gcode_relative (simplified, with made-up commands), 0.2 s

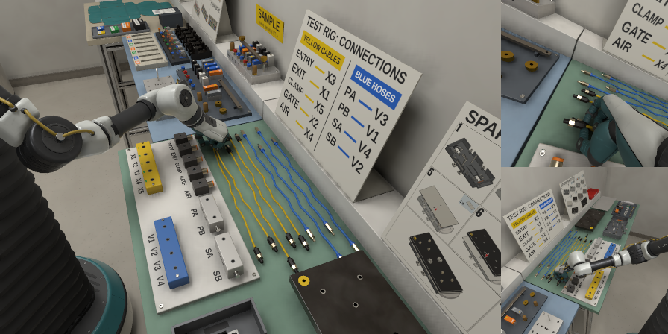R 435 -528 848, 10 20 -98, 55 -83 -11, 0, tips 18 38 105, 19 60 108, 6 43 65, -10 41 58, -21 40 53. Base. Camera -312 -964 1480, 71 29 -64, 38 -92 0

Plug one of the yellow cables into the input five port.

G91 G1 X0.7 Y-0.1 Z9.8
M100 (thumb) -0.8 -4.6 4.2
M100 (index) -1.1 3.9 3.6
M100 (middle) 0.0 1.0 -1.0
M100 (ring) 0.1 0.8 -1.5
M100 (little) -0.3 0.7 -1.3
